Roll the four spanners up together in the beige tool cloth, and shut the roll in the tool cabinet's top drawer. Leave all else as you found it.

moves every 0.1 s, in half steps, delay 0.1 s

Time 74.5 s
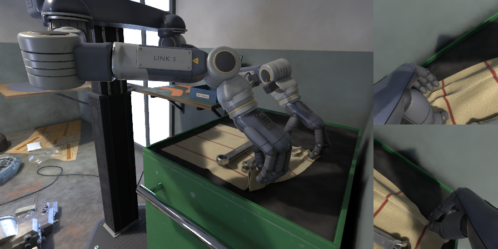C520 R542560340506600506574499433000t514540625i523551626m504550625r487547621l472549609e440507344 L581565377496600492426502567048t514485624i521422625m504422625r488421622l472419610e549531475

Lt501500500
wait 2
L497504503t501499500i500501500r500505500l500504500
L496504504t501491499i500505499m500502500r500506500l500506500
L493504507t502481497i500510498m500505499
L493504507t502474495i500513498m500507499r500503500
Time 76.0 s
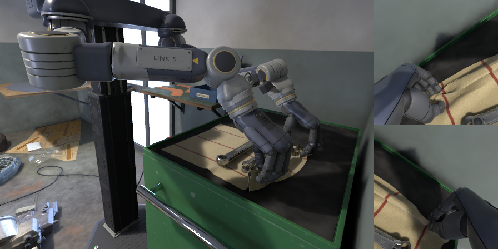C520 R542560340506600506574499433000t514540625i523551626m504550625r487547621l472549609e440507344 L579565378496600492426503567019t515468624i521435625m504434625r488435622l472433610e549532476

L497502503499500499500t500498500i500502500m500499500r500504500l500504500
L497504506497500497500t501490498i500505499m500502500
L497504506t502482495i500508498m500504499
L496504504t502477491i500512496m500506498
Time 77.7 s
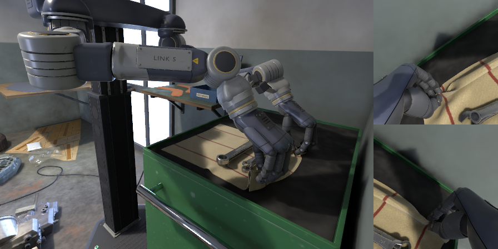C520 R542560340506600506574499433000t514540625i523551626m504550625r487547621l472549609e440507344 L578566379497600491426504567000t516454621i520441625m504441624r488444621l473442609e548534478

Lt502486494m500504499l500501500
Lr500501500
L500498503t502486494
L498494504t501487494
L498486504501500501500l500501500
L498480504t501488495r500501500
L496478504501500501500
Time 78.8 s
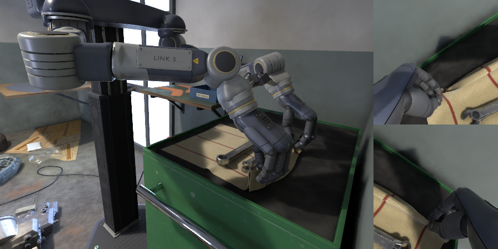C520 R542560340506600506574499433000t514540625i523551626m504550625r487547621l472549609e440507344 L577561380495600492426502567000t516454621i521441625m504443624r488446621l473444609e549532478

hold
hold
hold
R485484513 L488484516
R469470525 L477470529
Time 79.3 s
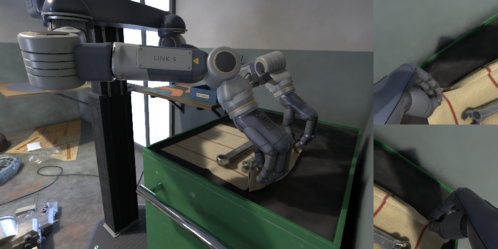C520 R542560340506600506574499433000t514540625i523551626m504550625r487547621l472549609e440507344 L578560380495600492426501567000t516454621i521441625m504443624r488446621l473444609e550531478

R459472535 L466472537
R454482539e472492490 L458482541e502506528
R456492540e473494492 L457492542e499510531
R456500540500500500500e475500493 L456500540e494516529
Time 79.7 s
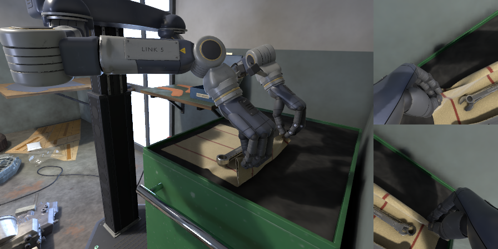C520 R534555347507600506574499432000t514540625i523551626m504550625r487547621l472549609e434505342 L571555387495600492426502567000t517454621i521441625m504443624r488446621l473444609e550533484

R454504542e472502493 L456504540
R454504542 L456504540
R456506540 L456506540
R457508539 L457508539
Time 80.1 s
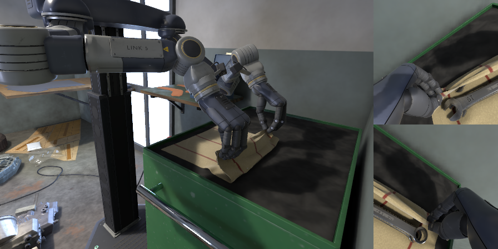C520 R525556356507600505574499432000t514540625i523551626m504550625r487547621l472549609e428505341 L561556396495600492426502567000t517454621i521441625m504443624r488446621l473444609e548537491

R462510535 L463510534
R466514531e485506498 L467514530
R475520523e487506498 L473520524
R481522518 L481522518
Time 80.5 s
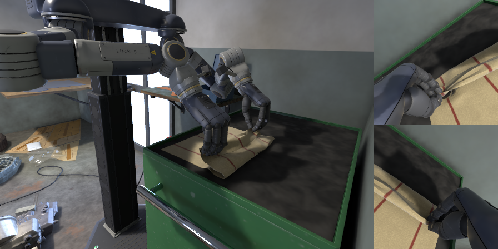C520 R517558364507600506574499432000t514540625i523551626m504550625r487547621l472549609e424507340 L553558404495600492426502567000t517454621i521441625m504443624r488446621l473444609e544542496

R488514511t502516494i497492497m501499498r500503501l500503501 L490514509t500494498i499508498m500501500r500498500l500498501
Rt501503498i498502500m500505500r500508501l499507501 Lt499505501i500502499m500498501r499495500l500495501
Rt501494499i499510501m500509500r500509500l500512501 Lt499512503i500499500m500496501r500493500l500494500
Rt502492499i500510499m500509500r500508500l500509500 Lt499513503i500498500r500495500l500495500
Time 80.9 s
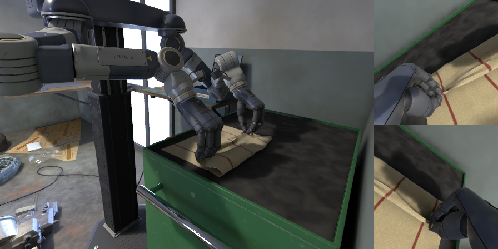C520 R514561366507600506574499432000t513540625i521552626m504553625r487551622l472552610e423509340 L551562406495600492426502567000t516455622i521441625m504443624r488444621l473442610e542545499

Rt502492499i500508498r500507500 Li500497501
Rt500496500i500506498m500502500r500505500l501504499
Rt500499500i500503500 Lt500501500
R497496503t500496501i500506501m500505501r500506500l500507500 L497498503t500503499i500496500m500497500r500496500l500496500
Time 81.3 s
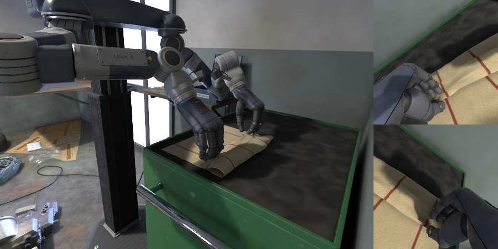C520 R514561366506600506574499432014t515532624i521560625m504561625r487560622l472561609e423508340 L551562406495600492426501567013t515468625i521440625m504439625r488439621l472437610e542545499

R491488508t500487500i500513500m500513500r500513500l499514500 L491488508t500511500i500486500m500488501r500490500l501491500
R484478515t500487500i500513500m500513500r500513500l500512500 L482478516t500514500i500483500m500486501r500490500l500489500
R475478523r500509500l500509500 L475478526i500489500m500490500r500489500l500490500e505494509
R466484534 L466484534i500497500l500493500e499498517
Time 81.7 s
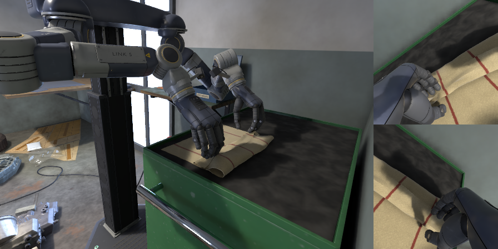C520 R513559367507600506574499432035t515522624i521572625m504572625r487572622l472574609e422508340 L549559407495600492426501567033t515476625i521428626m504429626r488431621l473429610e542544499

R454490547m500501500 L451490547
R444494557499498499500e492498500 L442494558500498500500r500499500
R448496553e497498500 L447496554
R460496539 L457496542
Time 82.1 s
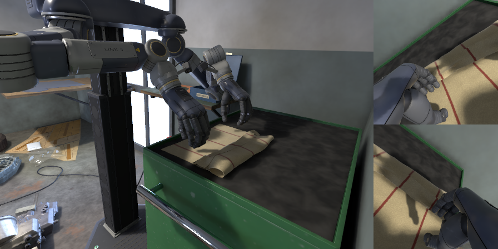C520 R503557377507600505574498433042t515518624i521575625m504575625r487575622l472578609e420507340 L539557417495600492426502567042t515482624i521424626m504425625r488424621l473422610e539547505

R479498522 L476498522501500499500
R493500507
hold
L499500501
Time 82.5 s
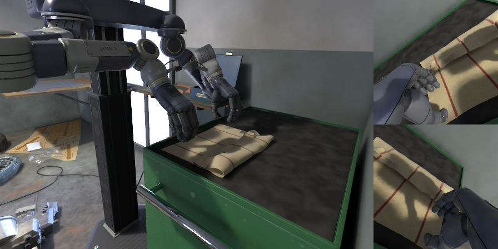C520 R498556382508600505574498433042t515518624i521575625m504575625r487575622l472578609e420507340 L534556423496600492425503566042t515482624i521425626m504425625r488424621l473422610e537549507

R499500501t500499500i500501500m500501500r500501500l500501500 L497502503t500501500i500499500m500499500r500499500
R498516504 L497516503
R498532504m500501500r500501500 L500530503499502501500
R498534504 L501532501
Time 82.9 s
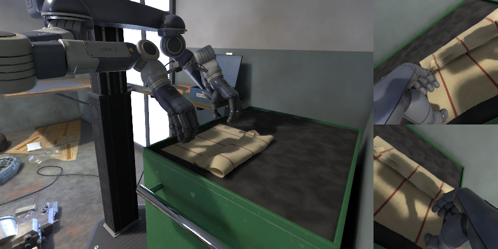C520 R498558382507600505574498433043t515518624i521576625m504576625r487576622l472579609e420508340 L534558423496600492425502567043t515483624i521424626m504424625r488423621l473422610e535549508

R499528501e500510503 L500528500
R499522501e497506500 L499522501
R499518501t500503500i500497500m500497500r500498500l500497500e499508501 L499518501500500500500t500499500i500501500r500503500l500502500
R500510500t500505500m500498500e500504500 L500510500t500494499i500503499m500502499
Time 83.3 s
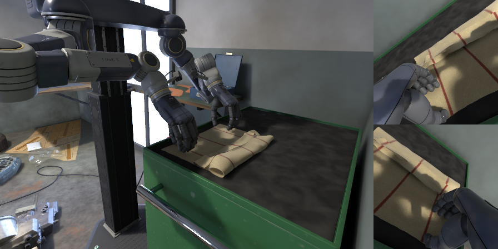C520 R498564383507600505574498433044t515517624i521576625m504576625r487576622l472579609e420511341 L534565423495600492426502567044t515483624i521424626m504424625r488423621l473422610e530552513

R501504499501500501500t500503500i500497500m500497500r500497500 L503506497t500496500i500504500m500503500l500501500
R504504496t500503500m500499500r500494500l500494500 L506506495t500495500i500504500m500505500r500503500l500503500
R506504495t501510498i500494499m500497499r500494500 L506504495t500494500m500501500r500505500l500505500
R504504496t501519496i500490498m500495499r500495500 L504504496t501485498i500506499m500502500r500505500l500506500
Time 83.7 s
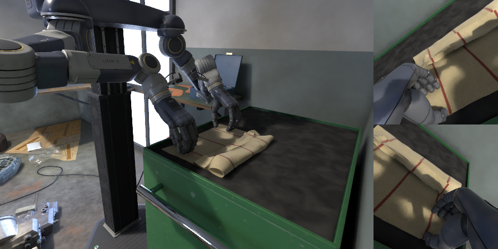C520 R498565382507600506574499433038t515520624i521573625m504573625r487573622l472575609e420512341 L535565422495600492426502567038t515481624i521428625m504428625r488426621l473424610e530553512

R504504496t501520495i499489498m500495499r500497500l501497500 L504504496t502478495i500511498m500504499r500504500
R503502497t501514496i499492498m500495500r500497500l501497500 L504504496t501480495i500510498m500506499r500504500l500504499
R503500497t501508498i500494499m500495500r500496500l500495500 L503502497t501487496i500508498m500506499r500505500l500504499
R501500499t500505499i500495499m500496500r500496500 L501502499t500493498i500506499m500505500r500505500l500505500
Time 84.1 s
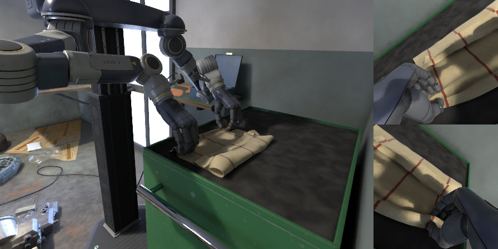C520 R500566381507600506574499433009t516540620i520561623m504567623r487567621l473569609e420512341 L536566421495600492426502567010t517460620i521437624m504433623r488432621l473430609e531553512

R501500499m500496500r500496500l500496500 L503500497i500505499m500504500r500504500l500504500
R503500497t500504499i500496499m500496500r500496500l500496500 L503500497t500497499i500504499m500503500r500504500l500504500
R503500497t500505499i500496499r500497500l500496500 L503500497t500500501i500502500m500502501r500503500l500504500
R503500497i500495499m500498500r500498500 L503500497t498510506i500497503m499500503r500504500l500504500
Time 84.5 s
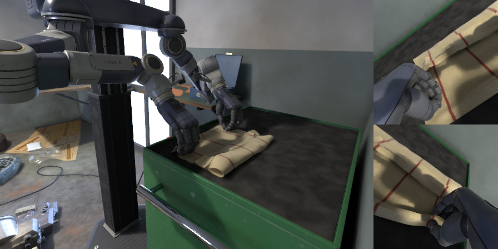C520 R501566380507600506574499433001t517544619i521558623m504561623r487561621l472564609e420512341 L537566420495600492426502567000t517454619i521443623m505439623r488438621l473436609e531552511

R503500497t500506498i500494499m500498500r500498500l500498500 L503500497t498509505m499501502r500504500l500505500
R503500497m500498500r500498500l500498500 L503500497t499505503i500500501m500501502r500504500l500505500e509492498
R503500497t501507498i500493498m500498500r500498500l500498500 L503502497t500499501i500504500m500502501r500504500l500505500e507490496
Ri499493498m500498501r500498500l500498500 Li500505500m500503501r500504500l500505500e503496497
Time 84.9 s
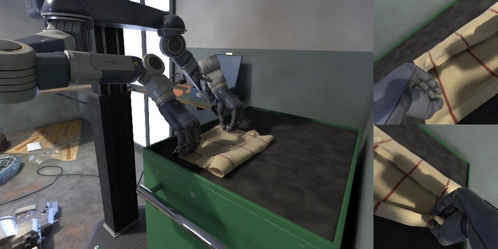C520 R501566380507600506574499433000t516544620i521558624m504558623r488558621l472560609e420512341 L538566420495600492426502567004t515461623i521441625m504443624r488443621l472442609e533551511

R500500500t501508497i499492498m500498500l500498500 Lt500497500i500504500m500503501r500504500l500505500
Rm500498500r500498500l500498500 Lt500497500i500505500m500503501r500504500l500505500
R500498500t501509497i500491497m500498500l500498500 L500502500t499497501i500505500m500503501r500504500l500505500
R501488499i500491497r500498500 L501492499t499496501i500505500m500503501r500504500
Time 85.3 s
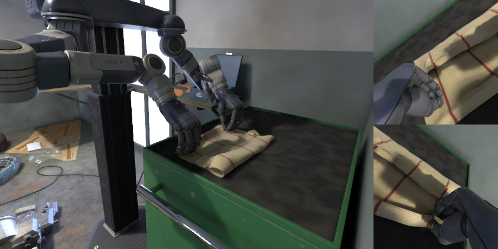C520 R502566379507600506574499433000t516544620i521557624m504556623r488556621l472558609e420512341 L538565419495600492426502567000t516459624i521446625m504447624r488448621l472448609e533551510

R504478496i500490497m500498500l501498500 L504482496t500494500i500506499m500504501r500504500
R506474495t502510496m500497499r500498500 L506474495i500504499m500501500
R504474496l500498500 L504474496t501486495i499509496m500504498
R501482499t502511495i499489496 L501482499t502478492i498513495m500506497
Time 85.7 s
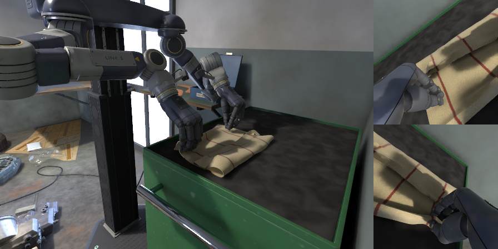C520 R503562378507600506574499433000t516545621i521557625m504555624r488554621l473556609e421510340 L539562418495600492426502567000t515458626i522449626m504450626r488453621l472452609e536549508

Rr500499500e501490499 Lt500500499i499501500m500500499r500496500l501496500
hold
hold
Lt501494498i500503499m500501500
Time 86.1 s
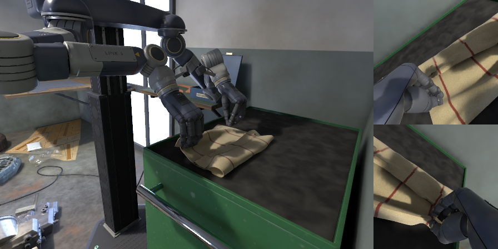C520 R503560378507600506574499433000t516544621i521557625m504555623r488552621l472554609e421508340 L540560418495600492426502567000t514458625i521449626m504450625r488451621l473449609e537548507

hold
R499500501 Lt501496499i500501499m501500500
R500500500 Lt501497499m500499500
Lm500499500
R499500501 Lm499500500
Lm500501500
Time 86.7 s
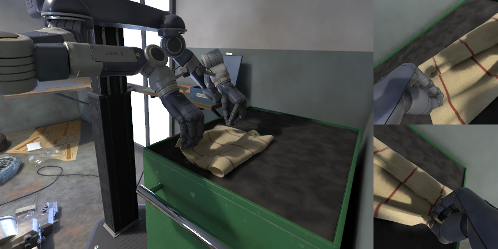C520 R504560378507600506574499433000t516544621i521557625m504555623r488552621l472554609e421508340 L540560418495600492426502567000t514460625i521451625m504449625r488449621l473448609e537548507

hold
Rm500497499 Li500498501
L497500503t501499499i501495501m500497500r500497501l499497500
L494500503t501510500i501487502m500492500r500491501l498489501
Rl500499500 L493502504t501520500i501477501m500482501r500480501l498481501
Rt501512495 L491502505501500499500t501522499i500476499m500479500r500478499l500482500
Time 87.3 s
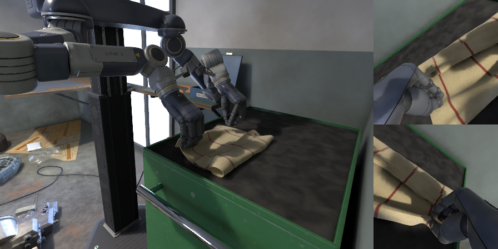C520 R504560378507600506574499433000t516544621i521557625m504554623r488552621l472554609e421508340 L539560418495600492426502567000t514461625i521448626m504447625r488446622l472444610e537548507

L493502507500500497500
L493500507t500506499m500491499l502492499
Rr500499500 L493500507m500496500
L491502505
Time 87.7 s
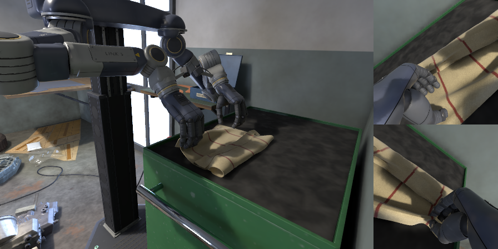C520 R504560378507600506574499433000t516545621i521557625m504554623r488552621l472554609e421508340 L538561419496600492426503567042t515482624i521425625m504426625r488424621l472425610e536549508

L493502504500500497500
L494500505l500499500
L494500505
L491502505
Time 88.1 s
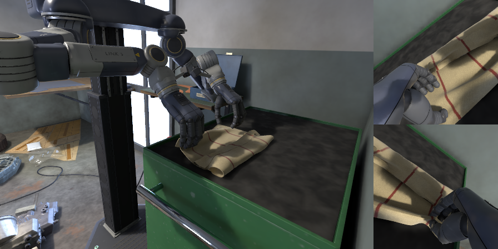C520 R504560378507600506574499433000t516545621i521557625m504554623r488551621l472553609e421508340 L537561420498600492426504567043t515482624i521424625m504424625r488424621l473422609e535550509

L491502505499500499500
L494502505
L494500505
L494500505501500499500
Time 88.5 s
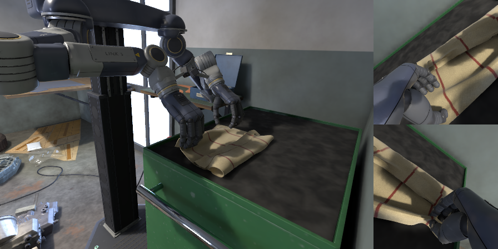C520 R504560378507600506574499433000t516545621i521557625m504554623r488551621l472553609e421508340 L536562421498600491426504567043t515482624i521424625m504424625r488424621l473422609e534551510

L494506505
L496512501
L499516501499500499500
L499518501
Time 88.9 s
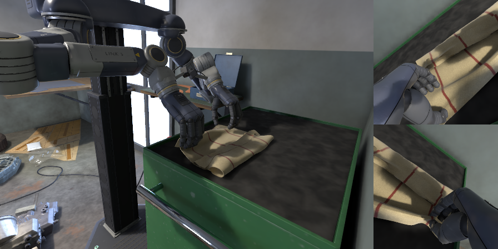C520 R504560378507600506574499433000t516545621i521557625m504554623r488551621l472553609e421508340 L535563421499600492426504567043t515482624i521424625m504424625r488424621l473422609e533551510

L499512501
L499506501m500501500
L500506500t500496500i500502500r500506500l500506500
L503506497t501487498i499507499m500504499
